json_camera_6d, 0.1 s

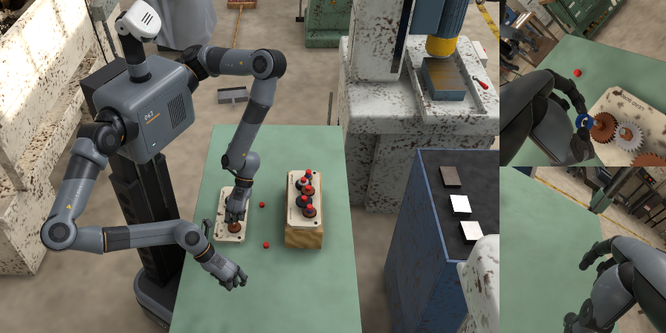R -65 356 1417, 5 71 70, 88 30 -37, 43, tips 17 6 120, 27 87 121, 6 44 75, -13 40 67. L -50 187 1644, 6 71 70, 36 -67 65, 8, tips 17 -28 108, 25 -61 109, 6 -45 63, -14 -43 56. Base. Camera 1358, -5 -71 -70
{"right": {"position": [-0.065, 0.356, 1.417], "rotation": [0.470, -0.635, 0.614, 0.882, 0.298, -0.366], "gripper": 0.043, "thumb": [0.017, 0.006, 0.120], "index": [0.027, 0.087, 0.121], "middle": [0.006, 0.044, 0.075], "ring": [-0.013, 0.040, 0.067]}, "left": {"position": [-0.050, 0.187, 1.644], "rotation": [-0.931, -0.216, 0.294, 0.361, -0.668, 0.651], "gripper": 0.008, "thumb": [0.017, -0.028, 0.108], "index": [0.025, -0.061, 0.109], "middle": [0.006, -0.045, 0.063], "ring": [-0.014, -0.043, 0.056]}, "base": [0.000, 0.000, 0.000]}

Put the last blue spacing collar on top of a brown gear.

{"right": {"position": [-0.065, 0.356, 1.417], "rotation": [0.469, -0.634, 0.614, 0.882, 0.299, -0.365], "gripper": 0.043, "thumb": [0.016, 0.007, 0.120], "index": [0.027, 0.086, 0.121], "middle": [0.006, 0.044, 0.075], "ring": [-0.013, 0.040, 0.066]}, "left": {"position": [-0.054, 0.196, 1.647], "rotation": [-0.919, -0.241, 0.311, 0.391, -0.657, 0.645], "gripper": 0.000, "thumb": [0.018, -0.035, 0.105], "index": [0.024, -0.053, 0.106], "middle": [0.006, -0.045, 0.064], "ring": [-0.013, -0.043, 0.056]}, "base": [0.000, 0.000, 0.000]}
